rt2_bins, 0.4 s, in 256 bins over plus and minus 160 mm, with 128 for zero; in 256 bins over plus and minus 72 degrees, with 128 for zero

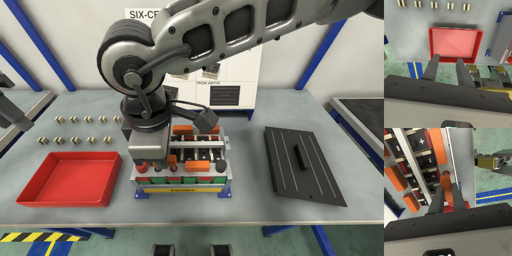R 281 61 148, 0 0 -100, -100 -1 0, 17. L 319 342 217, 0 0 -100, -17 -99 0, 36. Base. Head 0 49. Camera 118 0 430, 66 0 -75, 0 -100 0

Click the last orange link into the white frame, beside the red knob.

0 128 128 118 128 128 128 255 128 128 128 128 128 128 172 128 128 128 128 128
